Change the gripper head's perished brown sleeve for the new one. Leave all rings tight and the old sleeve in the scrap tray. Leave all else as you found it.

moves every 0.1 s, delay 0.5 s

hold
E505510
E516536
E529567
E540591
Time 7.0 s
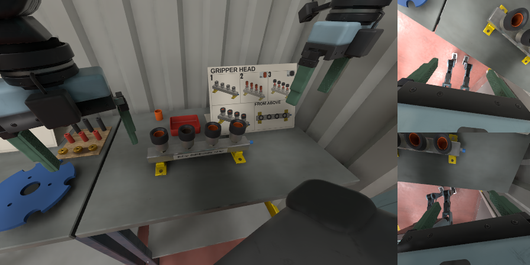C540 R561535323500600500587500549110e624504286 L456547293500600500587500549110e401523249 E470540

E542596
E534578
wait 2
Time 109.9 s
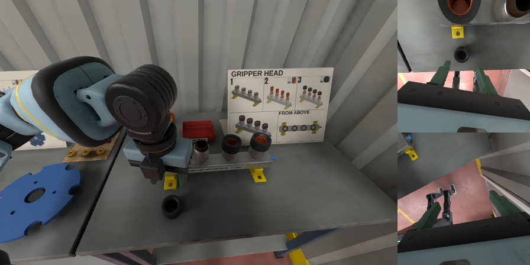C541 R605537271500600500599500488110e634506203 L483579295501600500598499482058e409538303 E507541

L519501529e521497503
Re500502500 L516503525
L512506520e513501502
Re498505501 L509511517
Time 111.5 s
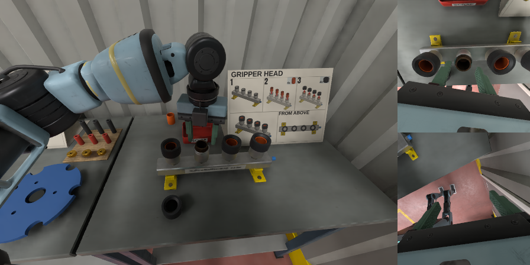C541 R605538271500600500599500488110e635506203 L503574324500600500598500482054e429534307 E507541

L500500500500500500460
L500500500500500500460
L500500500500500500460
L500500500500500500490
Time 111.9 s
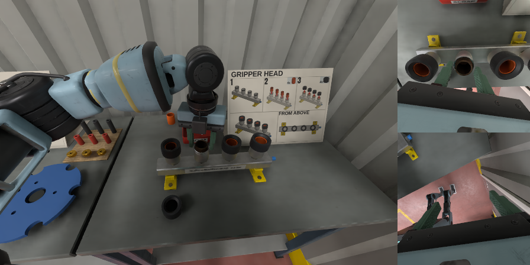C541 R605538271500600500599500488110e635506203 L503579324500600501598500482048e428536308 E507541

L500500500500500500490
L500500500500500500490
hold
hold
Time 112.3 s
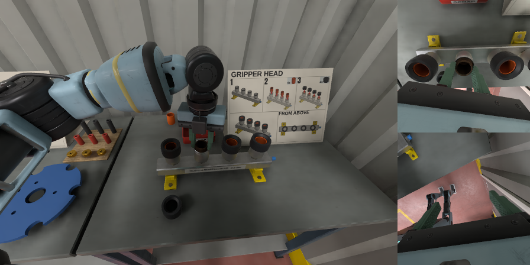C541 R605538271500600500599500488110e635506203 L503579324500600501598500482036e428537308 E507541

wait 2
L500498500
L500496500
L500493500
L500491501
L500489501
L500487500
L500486499
L500486500
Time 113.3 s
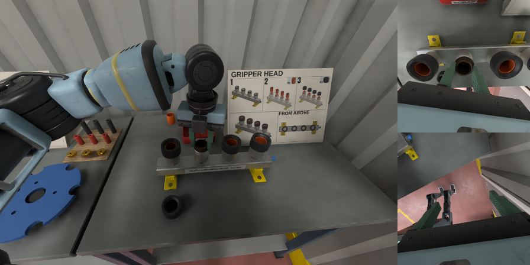C541 R605538271500600500599500488110e635506203 L503578324500600501598500482036e428536308 E507541

L500485500
L500486500e501485497
L500492500
L500497500
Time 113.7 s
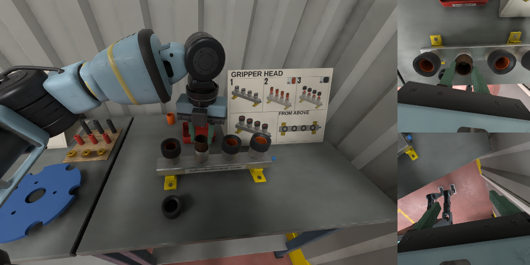C541 R605538271500600500599500488110e635506203 L503573324500600501598500482036e429534307 E507541

hold
hold
L497498515499499500500
L495497530
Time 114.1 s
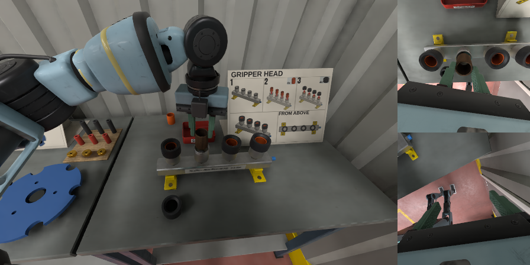C541 R605538271500600500599500488110e635506203 L503567324500600501598500482036e430530307 E507541

L494501537
L494505539
L494507540
L494509540
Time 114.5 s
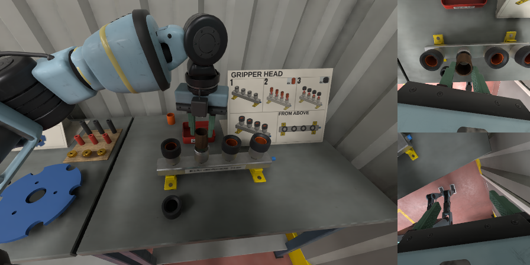C541 R605538271500600500599500488110e635506203 L503567325500600501598500482036e429529306 E507541

L494515537
L495522535e516507501
Re500500500 L495525535
L496527535
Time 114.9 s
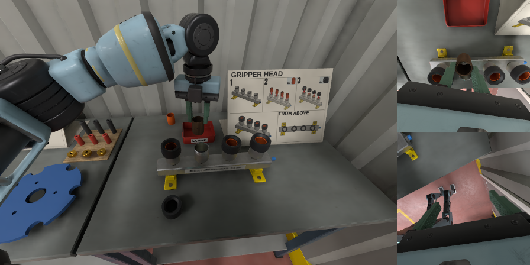C541 R605538271500600500599500488110e635506203 L500567339500600499599499483036e433530307 E507541

L496535529
L497533524
L498533514
L500525507
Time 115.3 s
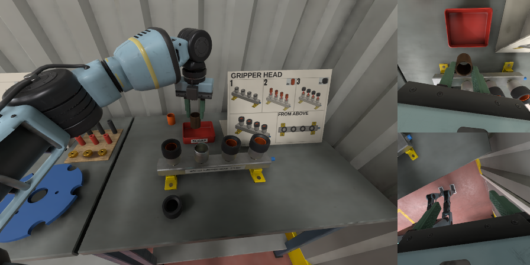C541 R604533267500600500599500488110e634501199 L496570353500600499599499483036e438528303 E507541

L500513503
hold
hold
hold
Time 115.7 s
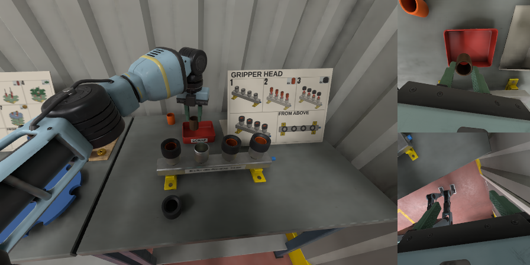C541 R605538271500600500599500488110e635506203 L496589369500600499599499483036e449540307 E507541

L500509500e501501500
L500517500
L501513500
L500506500
hold
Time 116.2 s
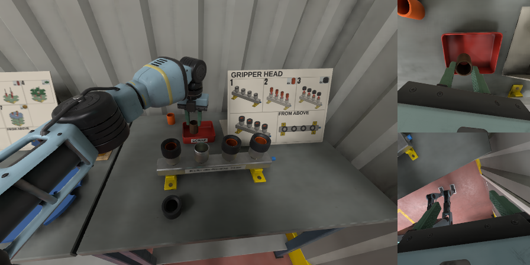C541 R605538271500600500599500488110e635506203 L496594370500600500599500483036e451544307 E507541

hold
hold
L500501500
L500503500
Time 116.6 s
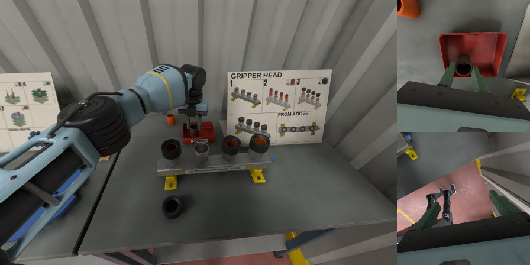C541 R604533267500600500599500488110e634501199 L494594365500600500599500483036e450541303 E507541

L500504500
L500503500
L500503500
L500504500
L500504499
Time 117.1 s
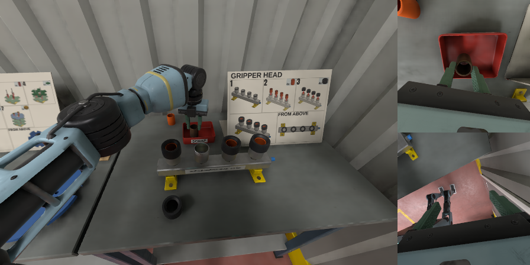C541 R604533267500600500599500488110e634501199 L494594366500600500599500483036e449541303 E507541

L500503499
L500500500
hold
hold
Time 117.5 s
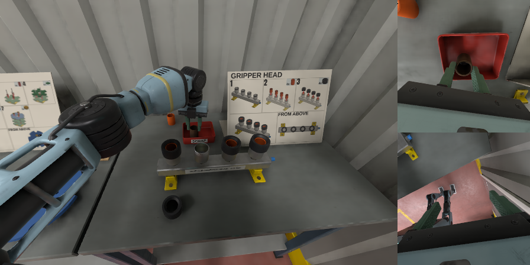C541 R604533267500600500599500488110e634501199 L494596366500600500599500483036e449541303 E507541

hold
hold
hold
L500500500500500500516
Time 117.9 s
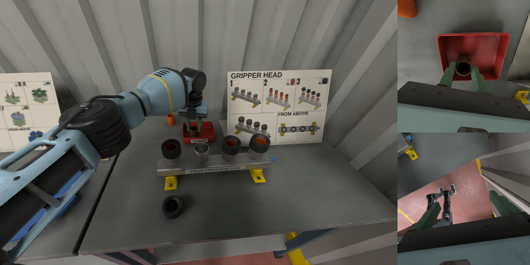C541 R604533267500600500599500488110e634501199 L494597366500600500599500483036e449542303 E507541

hold
hold
hold
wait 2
Re498505501 L500486500e500497502
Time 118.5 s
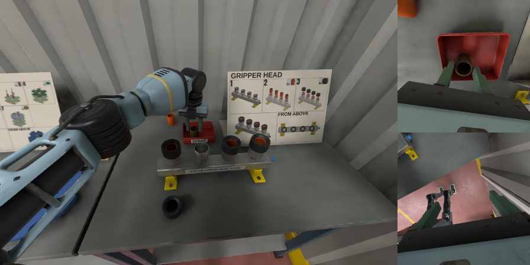C541 R604533267500600500599500488110e634501199 L494597365500600500599500483049e449542303 E507541

L498475502501500500506
L487479511505500500500
L475488522509500499500
L469497526510500498500
L469496528511500498500
L470495527512500498500
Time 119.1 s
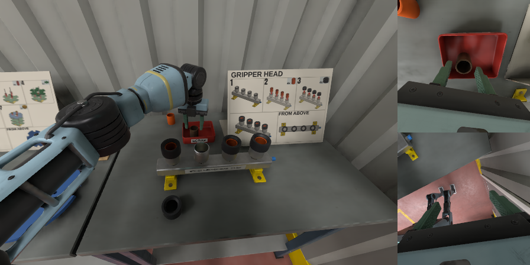C541 R605538271500600500599500488110e635506203 L496598370500600500598500483052e451546307 E507541

L471496526511500498500
L473503523510500498500e479501499
L476509521509500498500
L478511521508500499500
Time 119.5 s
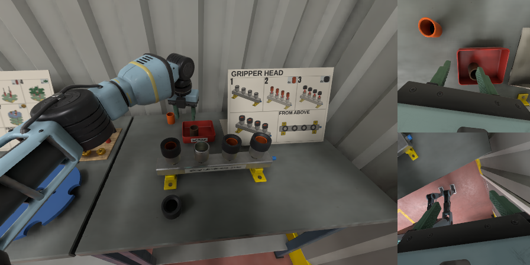C541 R605537271500600500599500488110e634506203 L485592379502599513599500483058e442543308 E507541

L480512518507500499500
L488505512505500499500
hold
L500500500
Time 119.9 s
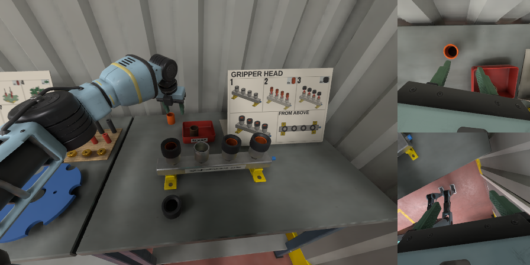C541 R605537271500600500599500488110e635506203 L473592390505596528599500483058e432544309 E507541

hold
L500501500500500500496
L500507501
L500513502500500500493
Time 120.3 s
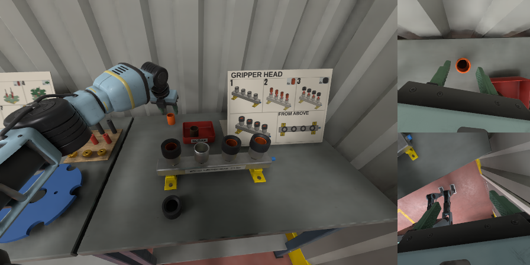C541 R604533266500600500599500488110e634501199 L465591392506593536599500483058e426542303 E507541

L500514502
L500511501
L500506500
hold
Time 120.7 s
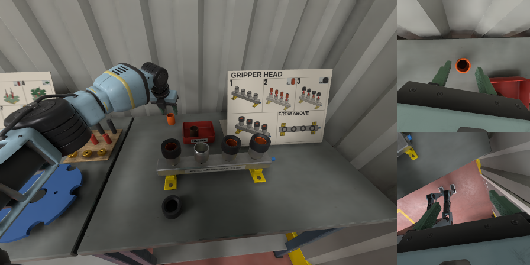C541 R604533266500600500599500488110e633501199 L465591392506593536599500483054e425542303 E507541

hold
L501500500500500500460
L501500500500500500460
L500500500500500500460
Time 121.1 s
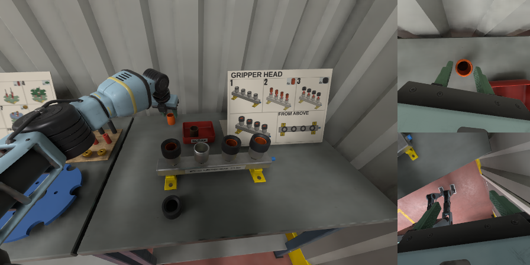C541 R604533266500600500599500488110e633501199 L464596392506593536599500483048e426545303 E507541

L500500500500500500490
L500500500500500500490
L500500500500500500490
hold
hold
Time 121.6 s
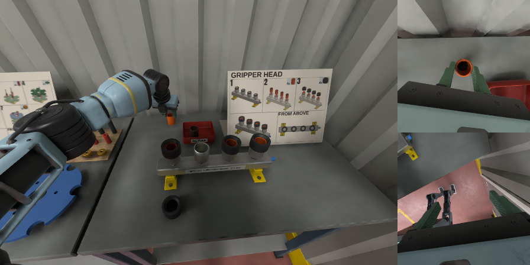C541 R604533266500600500599500488110e633501199 L465597392506593536599500483037e427545303 E507541

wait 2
L500494500
L500487499
L502476496
L505468490
L510461483
L514460476e485479497
L517461473500500500500
L517462471
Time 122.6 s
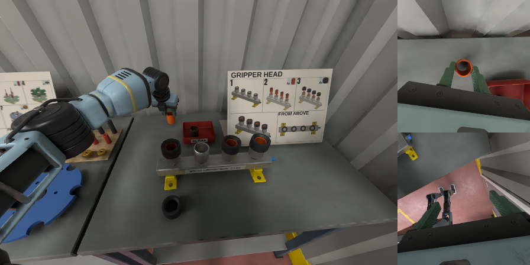C541 R604533266500600500599500488110e633501199 L465595392506593536599500483037e426544303 E507541

L519469469
L520479468
L521483468
L521483467e499488498
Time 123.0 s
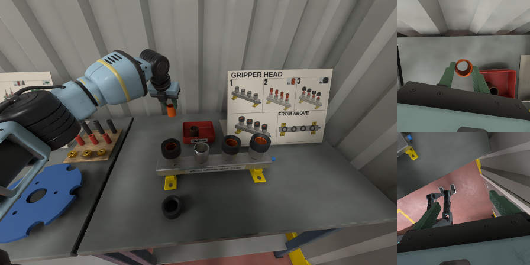C541 R604533266500600500599500488110e633501199 L469578385506593537599500483037e421536302 E507541

L521483467
L521484467
L520491466
L519494464
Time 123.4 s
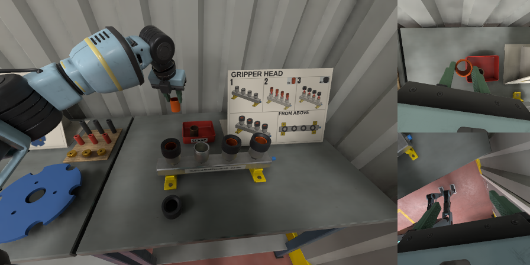C541 R605538271500600500599500488110e635506203 L479570377506593537598500483037e419535306 E507541

L519497463e503493499
L519498464
L519498464
L517497464
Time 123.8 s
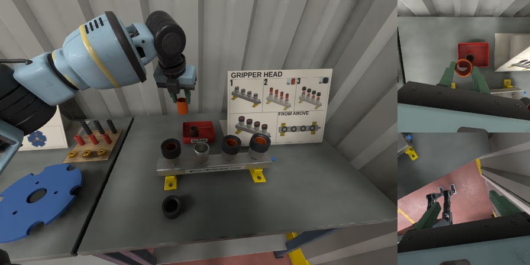C541 R604532266500600500599500488110e633501199 L485558360506593537599500483037e417526300 E507541

L512501469
L508504474
L507505476
L506506478
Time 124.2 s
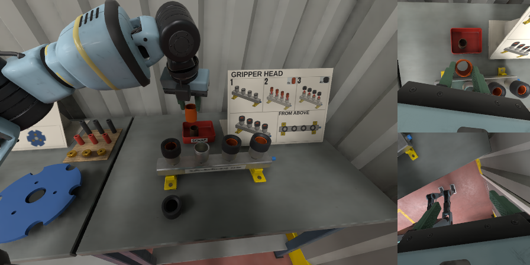C541 R605538271500600500599500488110e635506203 L496561347506593537599500483037e420528305 E507541

L504510483e501500500
L502514489
L500510494
hold
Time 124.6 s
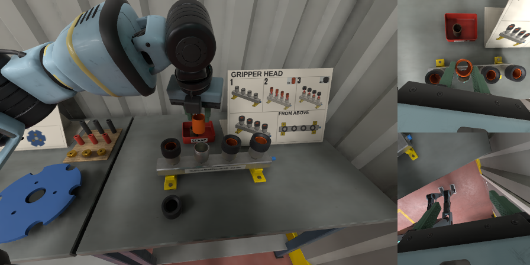C541 R605538271500600500599500488110e635506203 L501561334506593537599500483037e423527305 E507541

hold
hold
L500501501
L499504501
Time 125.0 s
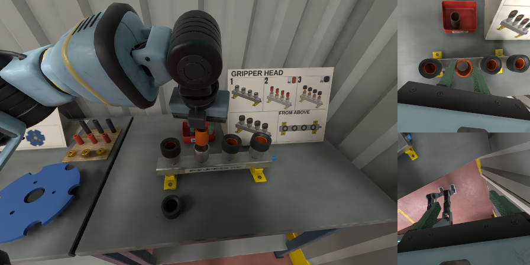C541 R605537270500600500599500488110e634506203 L503564325506593537599500483037e424527305 E507541

L499506500
L500506500
L500505500
L500505500
L500505500
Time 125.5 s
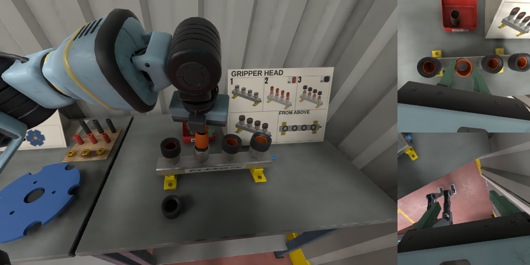C541 R605537270500600500599500488110e634506203 L503566324506593537598500483037e424528305 E507541

L500506500
L500506500
L500506500
L500505500
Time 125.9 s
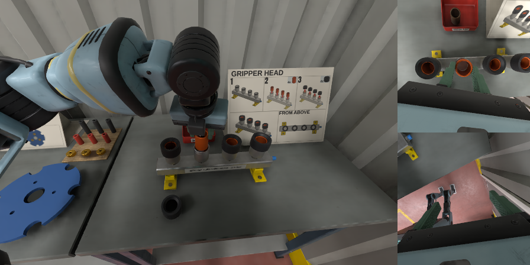C541 R605537270500600500599500488110e634506203 L503568325506593537598500483037e423529306 E507541

L500505500
L500506500
L500506500
L500505500
